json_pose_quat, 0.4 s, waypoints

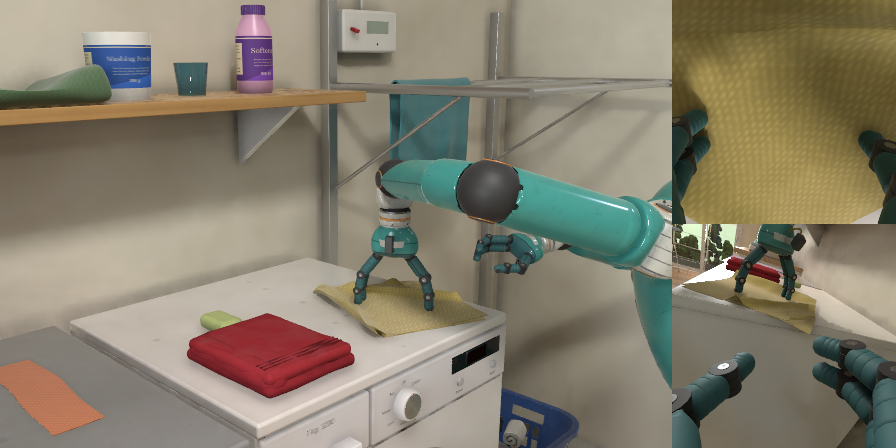R 468 85 881, 20 97 -10, 93 -16 34, 45, tips 0 -32 145, 12 30 146, -12 30 146. L 478 399 867, 1 0 -100, -91 -41 0, 119, tips 0 69 146, 12 -67 147, -12 -68 147. Camera -362 1394 1317, 69 -69 -23, -71 -71 0
{"right": {"position": [0.468, 0.085, 0.881], "rotation": [0.328, -0.487, -0.561, -0.583], "gripper": 0.045, "thumb": [0.000, -0.032, 0.145], "index": [0.012, 0.030, 0.146], "middle": [-0.012, 0.030, 0.146]}, "left": {"position": [0.478, 0.399, 0.867], "rotation": [0.000, -0.840, 0.542, -0.003], "gripper": 0.119, "thumb": [0.000, 0.069, 0.146], "index": [0.012, -0.067, 0.147], "middle": [-0.012, -0.068, 0.147]}}

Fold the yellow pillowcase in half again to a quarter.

{"right": {"index": [0.012, 0.031, 0.146], "middle": [-0.012, 0.031, 0.146]}, "left": {"position": [0.476, 0.378, 0.866], "rotation": [0.001, -0.767, 0.641, -0.001], "gripper": 0.120}}
